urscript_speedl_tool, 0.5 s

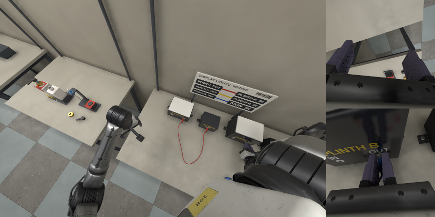R 566 827 112, 34 50 80, 92 0 -39, 10. L -170 605 171, 0 100 0, -80 0 -60, 94. Base. Camera 1699, 0 90 43, 100 0 0

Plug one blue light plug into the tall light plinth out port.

speedl(in_tool([0.016, 0.000, 0.027, 0.00, 0.00, 0.00]), a=5) # right
rq_move(255) # right
speedl(in_tool([0.000, 0.000, 0.000, 0.00, 0.00, 0.00]), a=5) # left
rq_move(0) # left
set_base([0.000, 0.000, 0.000])
